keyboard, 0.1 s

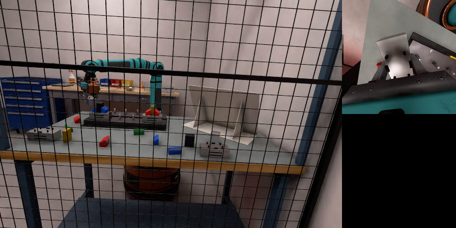R -534 229 1124, 0 100 0, 80 0 60, 56. Base. Camera 346, 1 25 97, 100 -6 0

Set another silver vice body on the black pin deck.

> d17 r5 w1 q7 x10
